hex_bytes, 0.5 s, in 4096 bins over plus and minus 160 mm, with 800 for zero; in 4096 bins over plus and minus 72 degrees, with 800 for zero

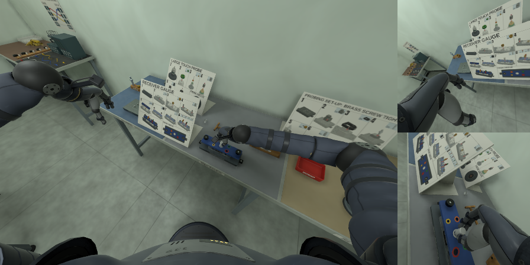R 126 582 420, 0 100 2, -25 -2 97, 11, tips 15 32 124, 24 58 125, 6 59 125, -10 43 56, -22 42 51. L -360 346 391, 0 100 0, 17 0 -99, 73, tips 15 -3 125, 24 -91 126, 6 -91 126, -10 -40 66, -21 -39 59. Base. Head 0 50. Camera 679, 0 77 64, 100 0 0

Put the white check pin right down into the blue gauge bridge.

7FF80587D800800800FFF8008008008008008008008008008008008008008008008008008008008008003CB800800800800800800800800800800800800800800800800800800800800
